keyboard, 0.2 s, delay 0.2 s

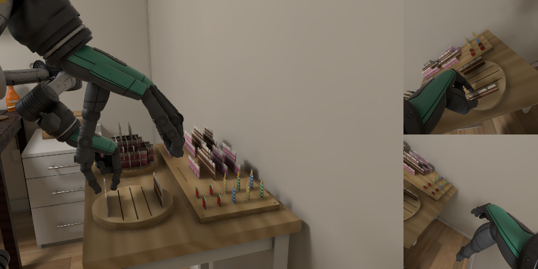R -98 141 417, 0 100 0, 95 0 30, 96, tips 15 -12 123, 21 106 124, 4 106 125, -13 107 122, -28 104 102. L -214 311 674, 5 100 -4, -91 3 -41, 9, tips 15 -29 124, 15 -62 126, 6 -44 70, -10 -41 60, -22 -41 54. Base. Camera 355, 0 28 96, 100 1 0

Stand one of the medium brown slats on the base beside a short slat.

L> r20 w1 x5 middle 0 0 1 ring 0 0 2 little 0 0 2
